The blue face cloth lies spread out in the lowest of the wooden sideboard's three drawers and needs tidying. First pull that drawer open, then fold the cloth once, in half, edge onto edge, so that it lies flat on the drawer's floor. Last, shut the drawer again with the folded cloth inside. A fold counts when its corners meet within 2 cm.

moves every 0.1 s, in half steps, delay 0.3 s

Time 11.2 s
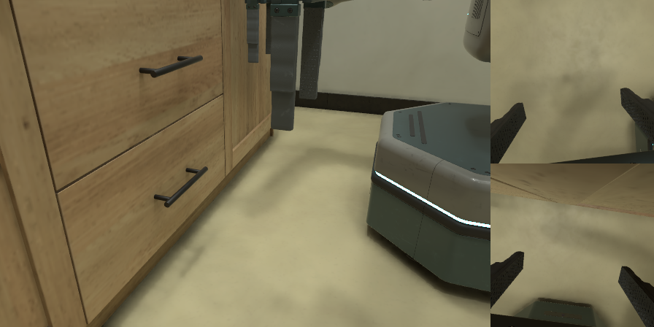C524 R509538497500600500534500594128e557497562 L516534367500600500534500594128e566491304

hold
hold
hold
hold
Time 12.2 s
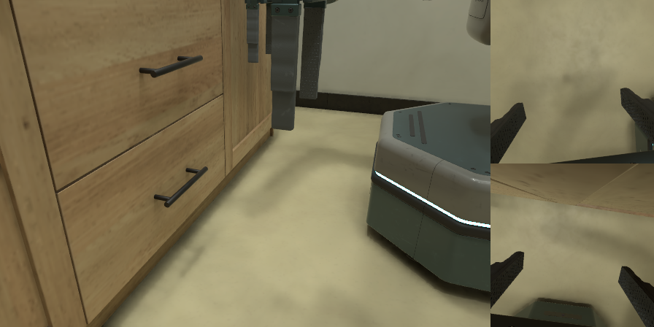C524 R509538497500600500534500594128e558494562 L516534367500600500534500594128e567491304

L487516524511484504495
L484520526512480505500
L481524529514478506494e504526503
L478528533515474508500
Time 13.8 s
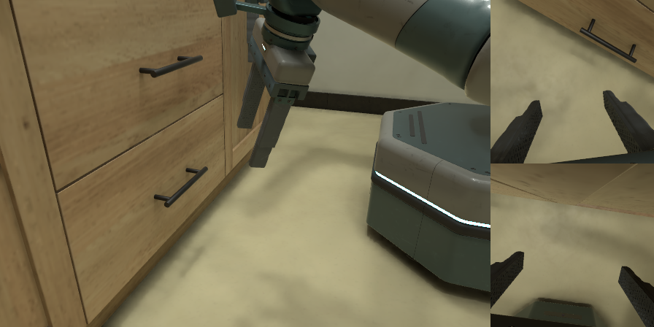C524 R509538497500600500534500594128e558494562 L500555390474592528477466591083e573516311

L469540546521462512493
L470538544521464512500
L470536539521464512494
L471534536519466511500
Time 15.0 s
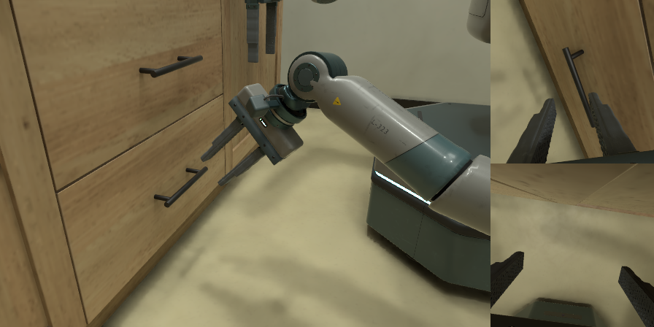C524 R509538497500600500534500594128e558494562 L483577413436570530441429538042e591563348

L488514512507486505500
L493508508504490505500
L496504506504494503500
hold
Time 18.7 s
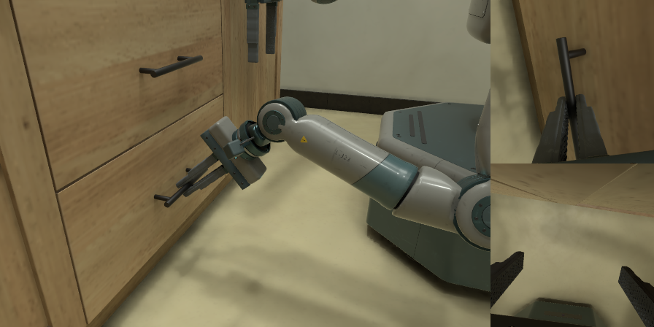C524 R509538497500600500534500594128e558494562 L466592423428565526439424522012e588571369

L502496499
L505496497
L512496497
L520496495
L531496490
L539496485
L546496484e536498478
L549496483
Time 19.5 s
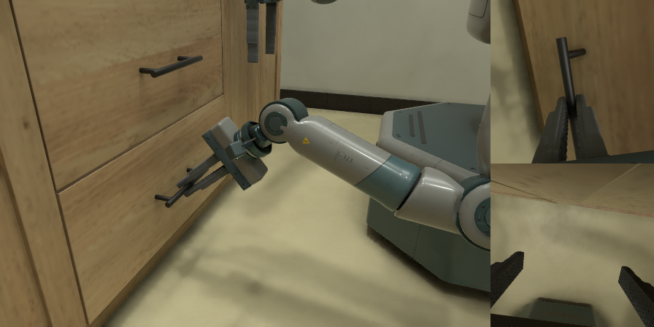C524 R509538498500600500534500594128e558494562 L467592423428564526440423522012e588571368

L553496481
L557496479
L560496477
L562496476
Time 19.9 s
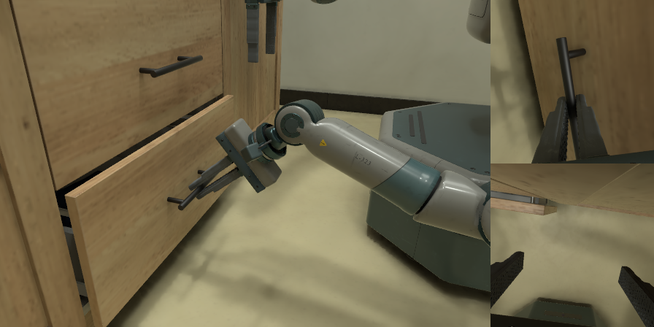C524 R509538497500600500534500594128e558494562 L474592420428564526440423522012e595571365

L564496476e557492470
L566498475
L568498476
L570498475
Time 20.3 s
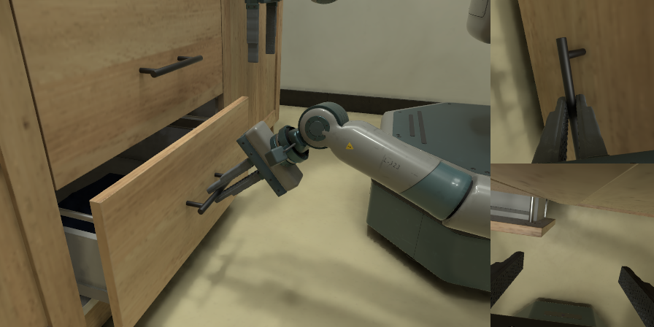C524 R509538497500600500534500594128e558494562 L484592417428564526440423522012e604571362

L570498475e565484473
L570498475
L571498476
L571498476
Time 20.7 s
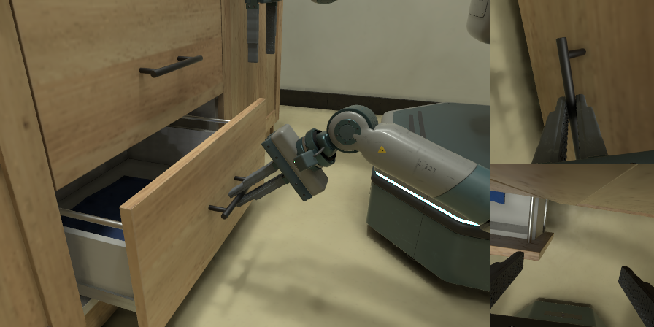C524 R509538497500600500534500594128e558494562 L495592413427564526440423522012e615569357

L570498479e565474479
L567498478
L564498480
L562496481
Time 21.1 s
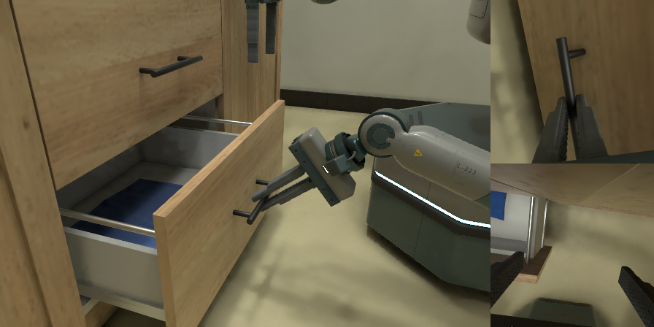C524 R509538497500600500534500594128e558494562 L506592409427563526440423522012e627566353

L558496483
L555496484e550474484
L548496485
L543496488
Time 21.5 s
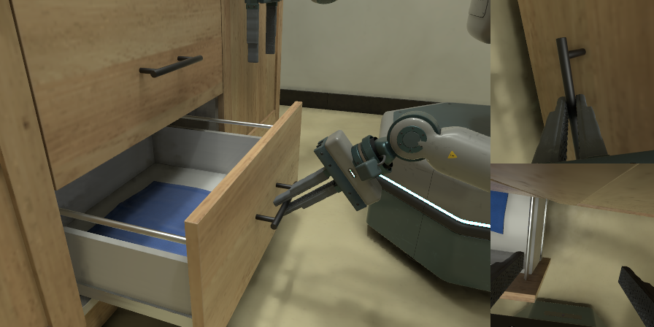C524 R509538497500600500534500594128e558494562 L516592405427563526440423522012e639561349

L538496490
L533494490
L526494494
L521494497
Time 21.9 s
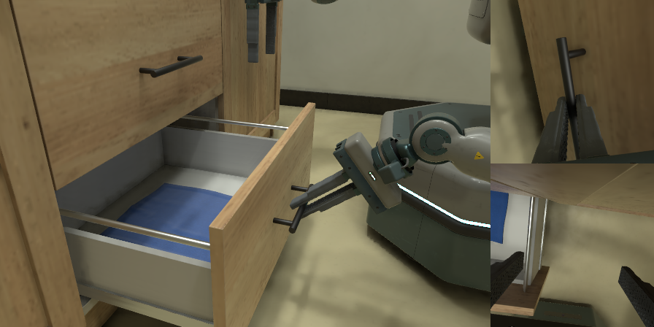C524 R509538498500600500534500594128e558494562 L524592403427564526440423522012e648556347

L514494497
hold
hold
hold
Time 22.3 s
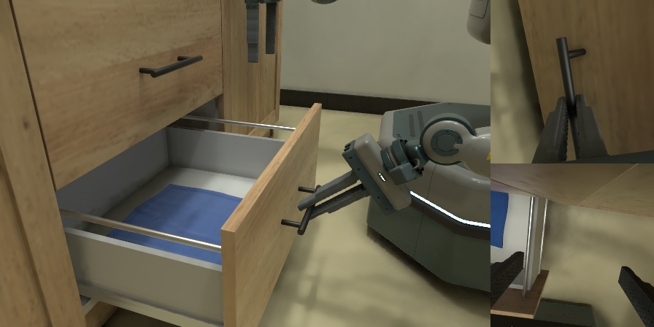C524 R509538497500600500534500594128e558494562 L526592402428564526440423522012e651555346

L518494496
L525494492
L531494491
L531494490
L523494493e518482491
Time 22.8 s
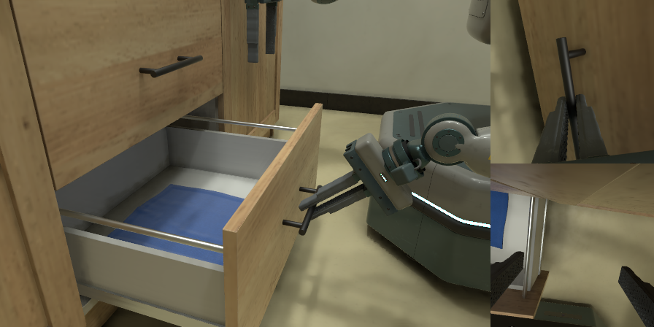C524 R509538497500600500534500594128e558494562 L527592402428564526440423522012e651554346

hold
hold
hold
L518494496
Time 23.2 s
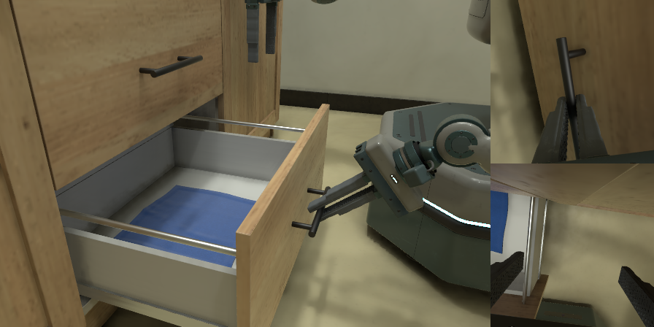C524 R509538497500600500534500594128e558494562 L531592400428564526440423522012e655552345

L525494492
L531494491
L531494491
hold
L516494497
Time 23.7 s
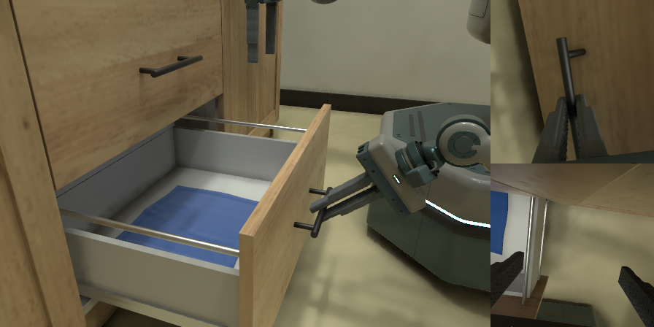C524 R509538497500600500534500594128e558494562 L532592400428564526440423522012e657550345

hold
hold
L516494497
L525496492
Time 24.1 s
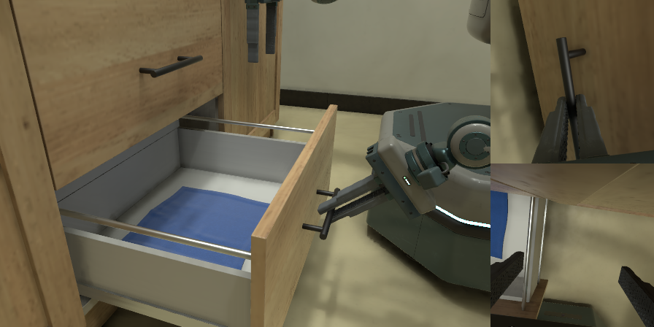C524 R509538497500600500534500594128e558494562 L535592399428564526440423522012e660548344

L531494490
L531494490
L523494493
L515494495
hold
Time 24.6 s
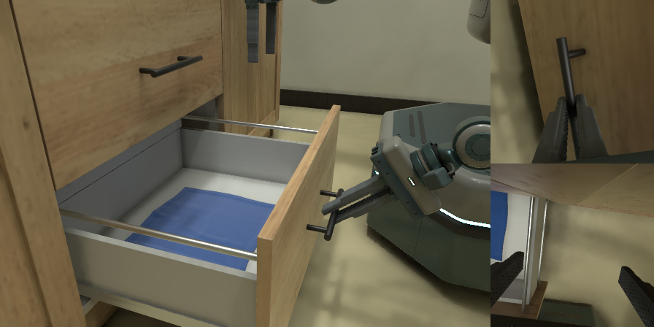C524 R509538497500600500534500594128e558494562 L538592398428564526440423522012e664545344

hold
L517494494
L524494490
L531494490
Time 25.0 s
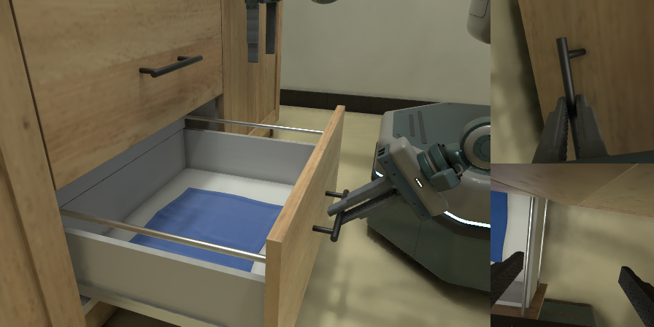C524 R509538497500600500534500594128e558494562 L539592397428564526440423522012e664544344

L531494490e525474492
hold
L515494495
hold
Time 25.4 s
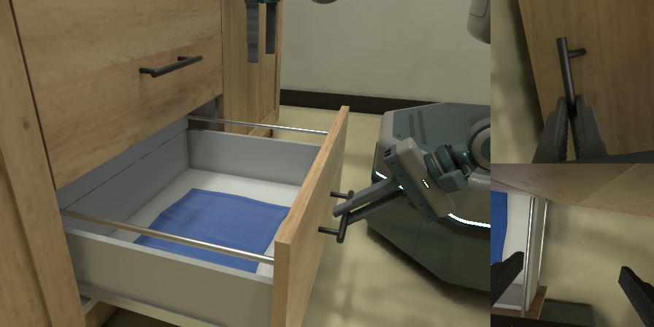C524 R509538497500600500534500594128e558494562 L542592396428564526440423522012e667542343

hold
L517494494
L526494489
L532494489
L531496487
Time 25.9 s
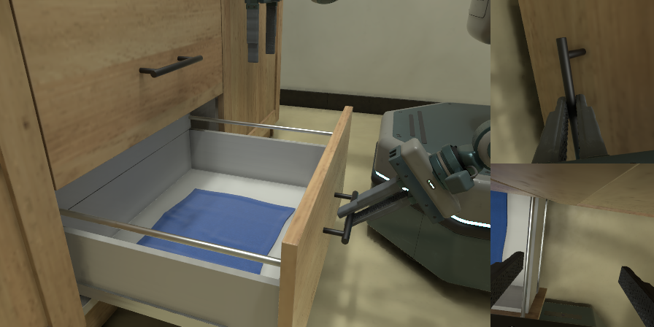C524 R509538497500600500534500594128e558494562 L543592396428564526440423522012e668541343

L522496491
hold
L509496496
hold
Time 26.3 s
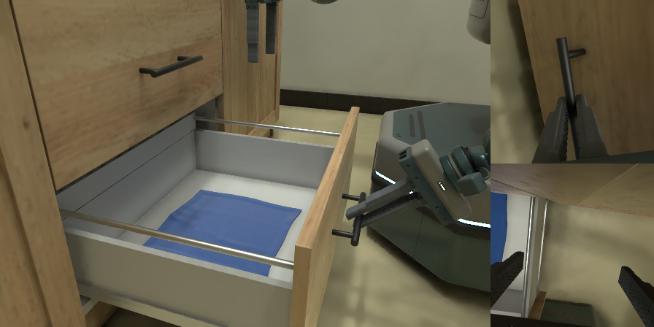C524 R509538497500600500534500594128e558494562 L547592394428564526440423522012e673537342

hold
L509496496499498498520
hold
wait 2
R504498500500500500496 L502496499498502501500
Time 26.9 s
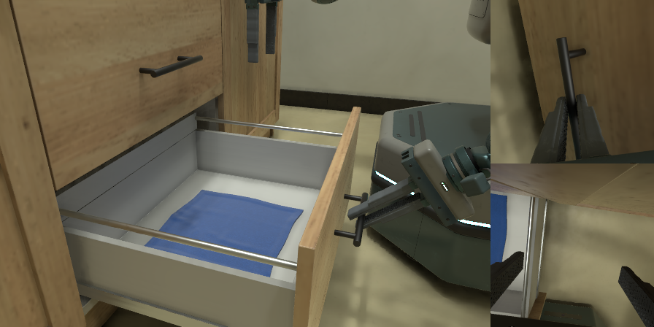C524 R509538497500600500534500594128e558494562 L548592394428564526440423522029e673536342

R511500499e503492510 L507494496499504503500
R521502498500498500497e506484517 L513488491501508502500
R532506498e507476523 L520484481501510502500
R542508491500494500494e509468527 L519480466499512498500
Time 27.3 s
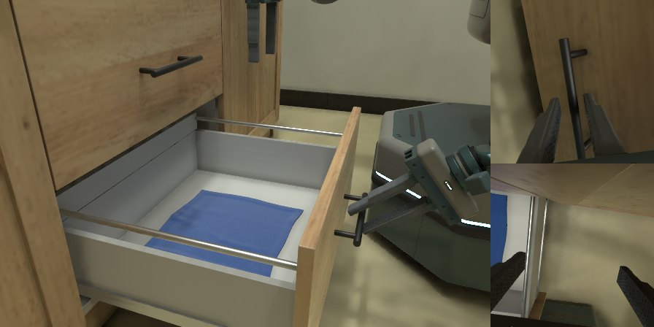C524 R509538497500600500534500594124e558494562 L549592394428564526440423522032e674536342

R555514484500490500500e508466525 L512482452497512495500
R558516474500484500493 L500482436494510487505
R560520464500478500500 L487488424490506480500e425424401
R552522457497472499494 L478488419488500475500e418438413
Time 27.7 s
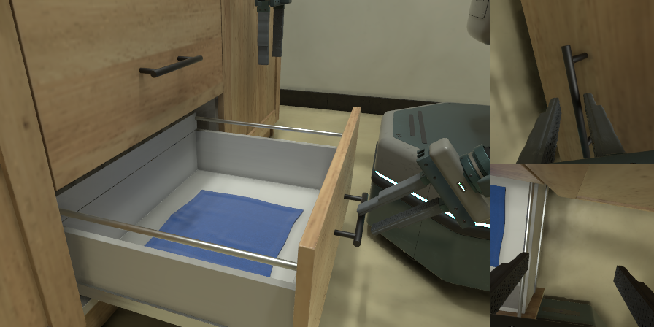C524 R515540496500600501531499595115e559490566 L552589389430564530441424526032e674527334

R542520453497468499500 L475488421486498471500e423458433
R530518452499466498494 L478488428486496471500e432476451
R518512451500466500500 L481486438485496469500e435488463
R510510453500466500494 L485484447485496469503e434498470
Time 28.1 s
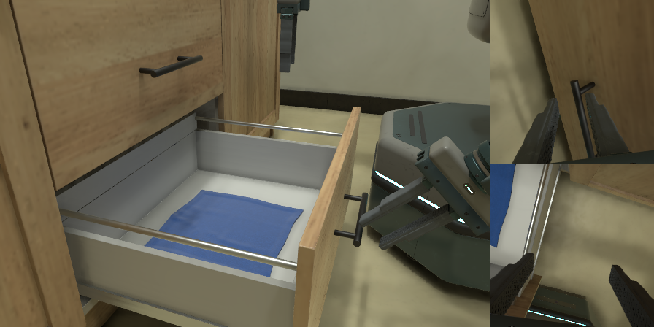C524 R525544490499600500517500599102e559489567 L549587375440575529433433532037e662513316

R508508452500466500500 L488480452485496469500e432504475
R508510452500466500494 L493478459485494469497e431510478
R505508451500468500500 L496474464485494469500e429512481
R501508453498468501494 L498470470487496469500e425512483
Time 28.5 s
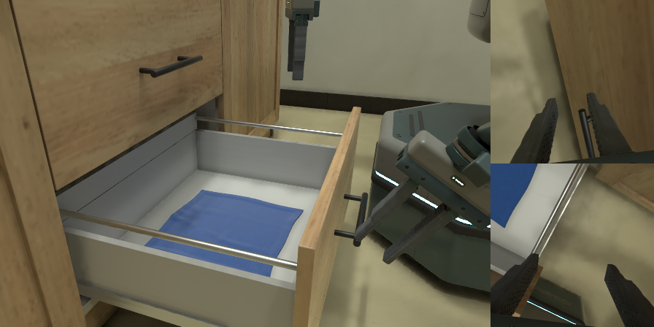C524 R528546481500600500495500600090e556491561 L546585364455587520421451536040e649509308

R499510452498468501500 L500468473487496469500e419512484
R497510453500466500495 L502462477487496469500e415510486
R496512451500466500500 L503458479487496469500e412508488
R494512452500466500495 L500448482487496469504e401492484
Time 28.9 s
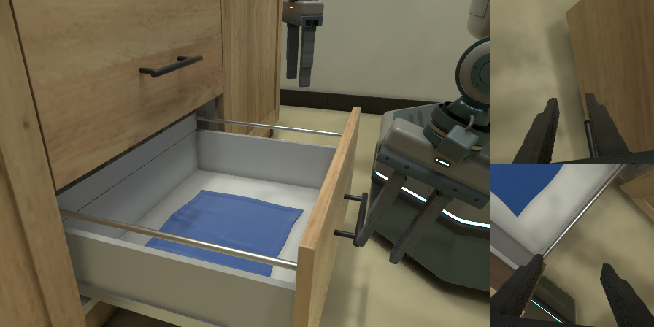C524 R529548472500600500475500597078e553491553 L545580358473596512412470536037e637511305

R494514452498468501500 L497440484487496469500
R492514453498468501495 L490428489488496470500
R493516450498466501500 L484420494489496474500
R491518451501466502497 L476418505493498481500
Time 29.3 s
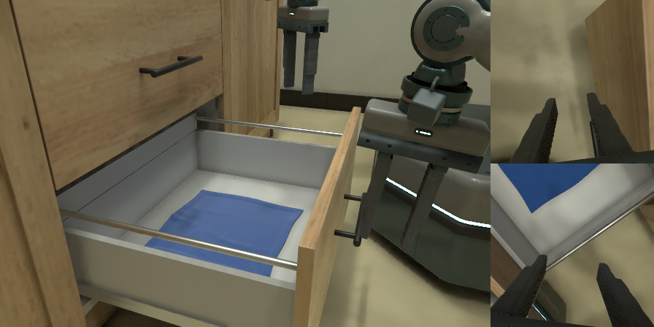C524 R528551463500600500454500589068e550492545 L545572354492600503407491535041e622512302

R491522451501468502500 L466420512495500489500
R490526452498468501497 L455428522
R490528452498466501500 L442438531500500500500
R490532452498466501497 L434456539502500504504
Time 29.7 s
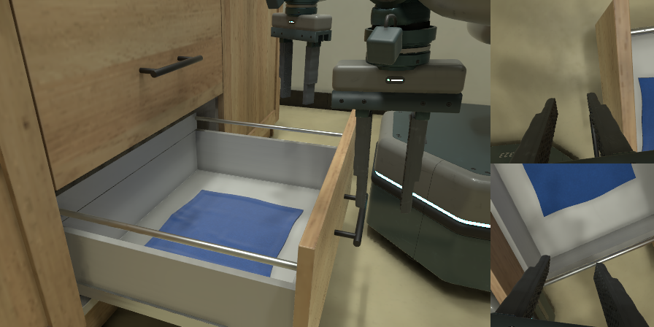C524 R527554454500600500436500577060e548493536 L542558353507600498406507534041e602503298

R490538452499466503500 L430478548503500505500
R490548452501468502497 L428498553504500507500
R488556452500468500500 L427512556504500507500
R490564452498468501497e503524447 L431524554504500507500
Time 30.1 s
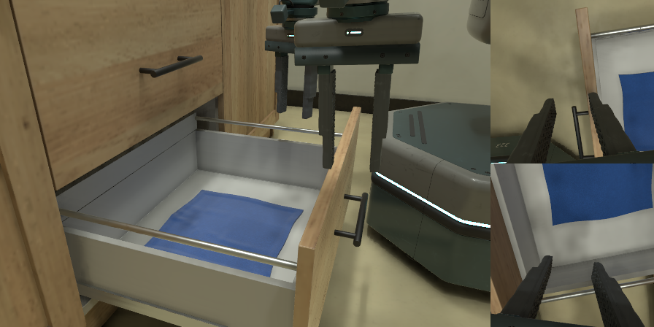C524 R524562443500600500420500560054e547496525 L529548360507600497406507534045e581488299

R491568458498472501500 L432530553504500507500
R490564465499476503500 L441532547504500507503e420422541
R491556473499482503500 L448530539
R495542480499488503497 L461526530
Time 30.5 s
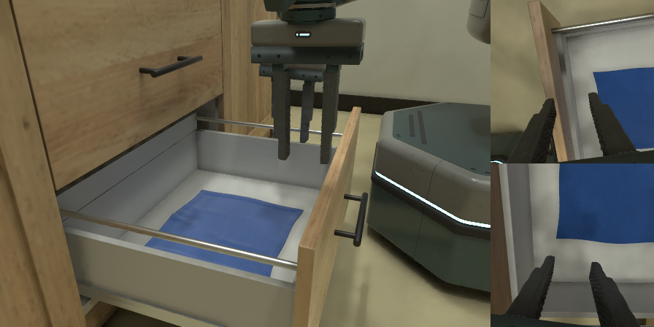C524 R522572436501600500410501544048e547499518 L518551369504600498406504534045e568474302

R498530487 L473518522
R498518492498496501500 L486510513502500504503
L494502505502500504503
L499500503502500504497
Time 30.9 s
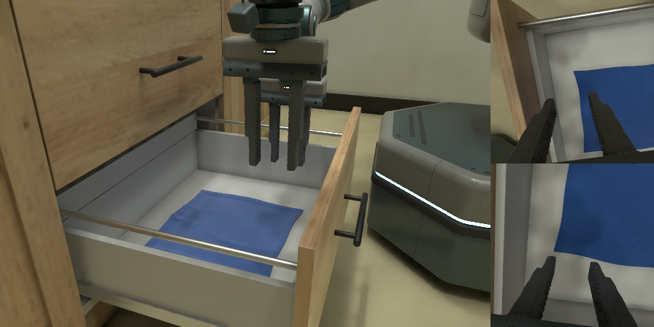C524 R521582431500600500406500534045e548503511 L509557376502600499406502534045e554461310

hold
hold
hold
hold
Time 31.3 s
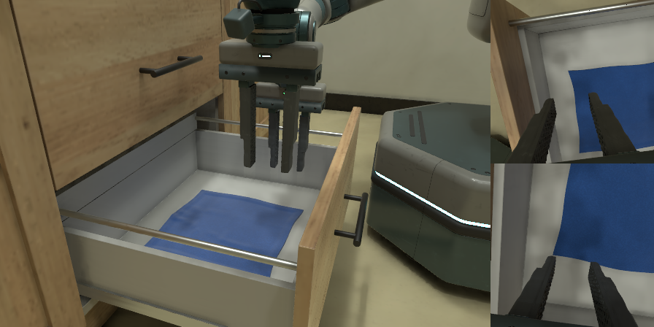C524 R521583430500600499406500533045e549505510 L508558377500600500406500534045e552460312

hold
hold
hold
hold
R502496499
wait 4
L500496500
L500496496
L500494491e503494501
L500494487498498501500
L498492483498496501500
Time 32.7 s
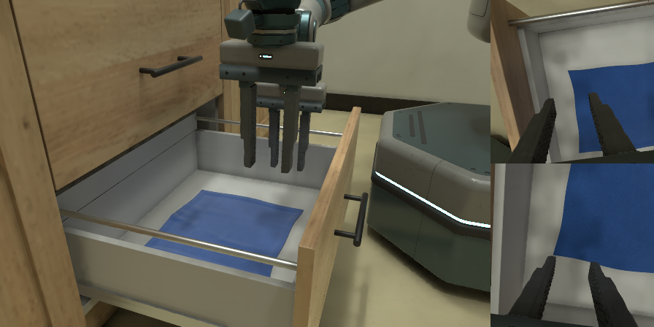C524 R521583430500600499406500533045e549505510 L508558377500600500406500534045e552460311

L498494479496494502500
L498494474e515504490
L499492471496494502500
L500492469496494502500e522508485
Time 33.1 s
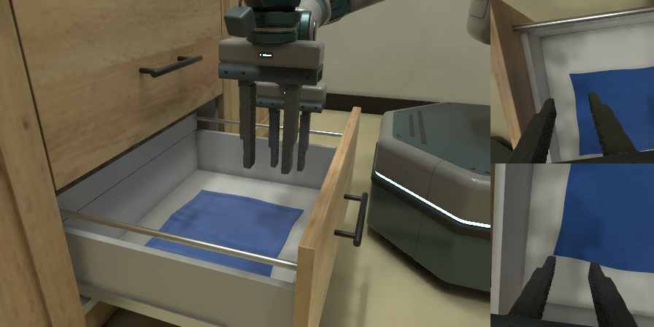C524 R521583430500600499406500533045e549505510 L507557374500600499405500532045e554460310

L500494469496492502500
L502496468498492501500e524516486
L502498468498492501500e526520485
L503498470498492501500e526524485
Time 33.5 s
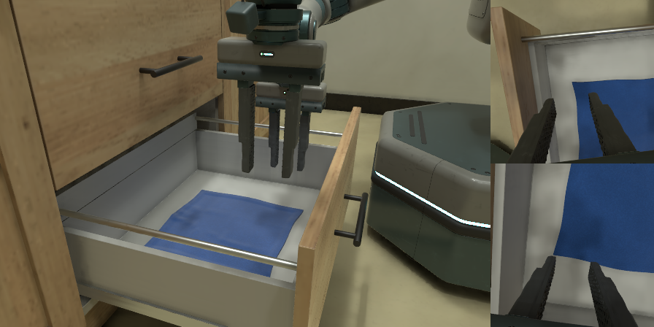C524 R521583430500600499406500533045e549505510 L507556369499600497404499529045e557462308

L504500471498492501500e524526486
L505502478
L505506482500494500500
L505508487500494500500e516540492
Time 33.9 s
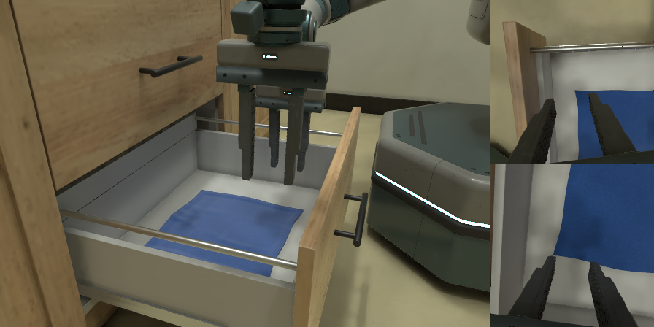C524 R521583430500600499406500533045e549505510 L507556363498600497403499524045e563466305

Re501506497 L505510491502494499500e515546495
L504510498e512548497
L501510506502498499500
L501516511502500499500
